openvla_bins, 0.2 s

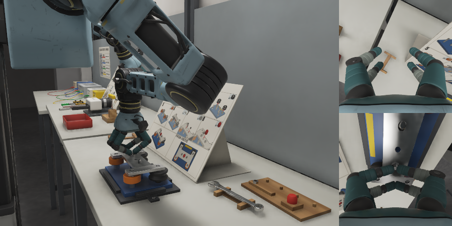R -118 123 886, -5 97 26, -82 11 -56, 3, tips 19 -10 109, 19 9 109, -19 4 107, -19 -5 107. L -125 -110 1229, 30 80 52, 77 12 -63, 56, tips 19 36 131, 19 -36 131, -19 -36 131, -19 36 131. Base. Camera 353, 0 -98 -19

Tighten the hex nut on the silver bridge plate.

128 128 129 128 132 129 0 128 128 128 128 128 128 128 128 128 128 128 128 128 128 128 128 128 128 128 128 128 128 128 128 128 128 128 128 128 128 128 128 128 128
